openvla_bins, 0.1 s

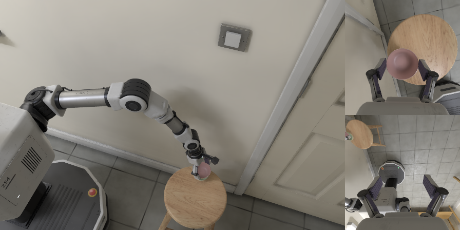R -185 351 615, 0 55 84, -32 79 -52, 96. L 136 246 1384, 29 68 68, -56 69 -45, 77. Camera 1844, 0 -55 -84

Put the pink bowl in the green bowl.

128 128 128 128 128 128 255 128 127 129 128 128 128 173
